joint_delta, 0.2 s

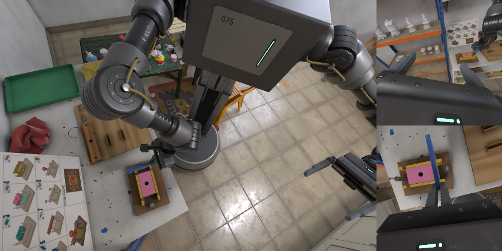R joints 91 0 -131 106 -73 -20 68, 477 -156 142, 26 -32 -91, -76 -64 0, 8. L joints -8 65 28 134 -48 8 -122, 464 329 451, 65 -71 -28, -75 -53 -39, 110. Torso joints 904. Camera 625 -62 862, -45 -1 -89, -30 94 14

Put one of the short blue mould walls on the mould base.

R471486498451503497495492 L503503501503500500506500 T498
